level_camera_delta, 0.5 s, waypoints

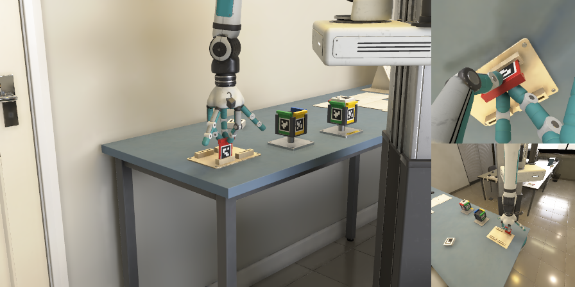R 24 392 1485, 0 100 0, -69 0 73, 13, tips 0 -14 147, 113 -37 129, 8 12 148, -9 12 147, -113 -37 129. Base. Camera 1292, 0 27 96, 100 2 0

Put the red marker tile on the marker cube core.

R500492500500500500499t500532475i494502505m482475478r518476479l506502506 B500500500
